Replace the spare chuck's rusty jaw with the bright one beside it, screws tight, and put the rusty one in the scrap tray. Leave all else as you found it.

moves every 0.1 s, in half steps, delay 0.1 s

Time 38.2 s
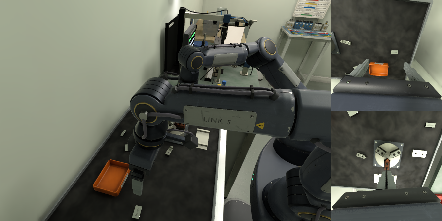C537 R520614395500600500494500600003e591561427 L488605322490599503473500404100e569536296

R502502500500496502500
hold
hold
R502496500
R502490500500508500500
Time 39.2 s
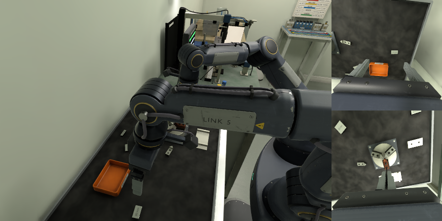C537 R520612395500600500557500582003e592558425 L488604322490599503473500404100e569536296

R504498501500612500500
R504498501500610500500
R504500501500610500500
R504498501500612500500
R504498501500610500500
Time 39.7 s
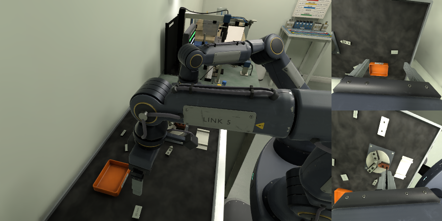C537 R520612395500600500600500493003e594555421 L488605322490599503473500404100e569536296

R502498500500612500500
R502498500500612500500
R504498499500610502500
R504498499500610502500
R504498501500610500500e501494488
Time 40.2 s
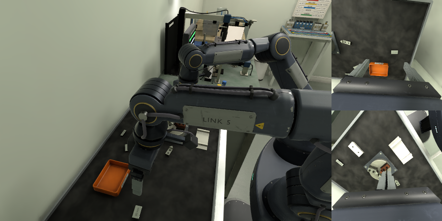C537 R520612395500600500546500411003e596551416 L488605322490599503473500404100e569536296

R502498500498612500500
R502500500498610500500
R504498501500614500500
R504498501500610500500
R504498501500612500500
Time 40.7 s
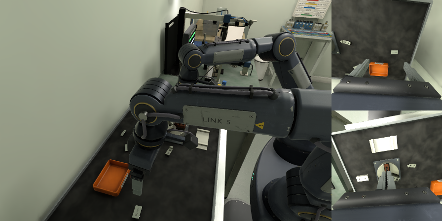C537 R520612395500600500449500414003e597549412 L488605321490599503473500404100e569536296

R502498500500614500500
R502498500500612500500
R502500500500608500500
R504500501500612500500
R504500501502610500500
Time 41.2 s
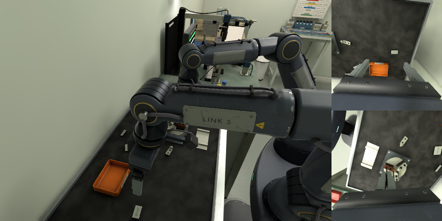C537 R520613395500600500400500499003e598548405 L488605322490599503473500404100e569536296

R504500501502606500500
R502504500500566502500
R502506500500526502500
hold
hold
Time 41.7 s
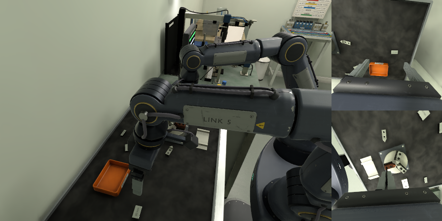C537 R520614395500600500412500548003e598547402 L488604322490599503473500404100e569536296

hold
R504498501500454500500
R504498501500410500500
R504498501500390500500
R504498501500388500500
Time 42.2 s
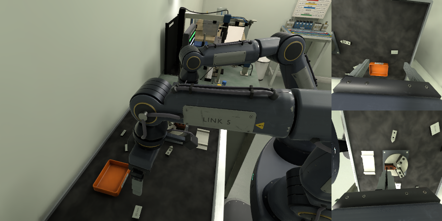C537 R520614395500600500400500499003e598548405 L488605322490599503473500404100e569536296

R504498501500386500500
R502498500500386500500
R502498500500388500500
R502498500500388500500e493512529
R504498501500388500500
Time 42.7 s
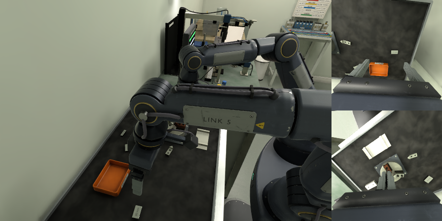C537 R520614395500600500449501414003e597550411 L488605321490599503473500404100e569536296

R504498501498388500500
R504498501498390500500
R502498500500388500500
R502498500500386502500
R502498500500388502500
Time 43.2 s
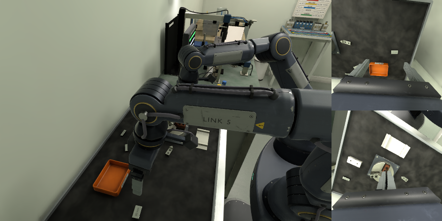C537 R520614395500600500547500412003e595552417 L488604322490599503473500404100e569536296

R502498500500388502500
R502498500500388500500
R502498500500388500500
R502498500500388502500
R504498501500386502500
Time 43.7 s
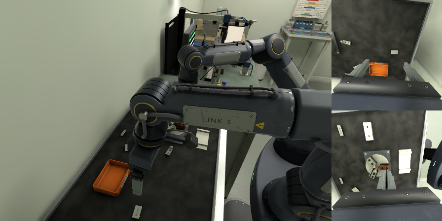C537 R520614395500600500600500495003e594555422 L488605321490599503473500404100e569536296

R502500500500388502500
R502500500500390500500
R502500500500390500500e489520518
R502502500500388502500
R502502500500390502500
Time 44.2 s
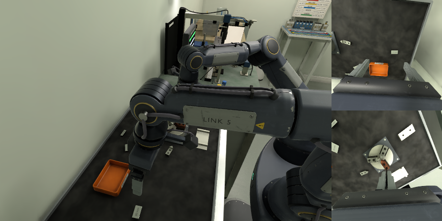C537 R520614395500600500557500582003e592559426 L488605321490599503473500404100e569536296

R502502500500388500500
R502502500500394500500
R502502500500434500500
hold
R502502500500496502500
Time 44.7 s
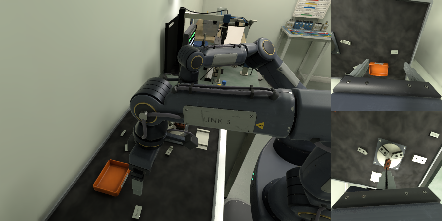C537 R520614395500600500489500599003e591561428 L488605322490599503473500404100e569536296

hold
hold
R502496500
R502490500500510500500
R502488500500546500500
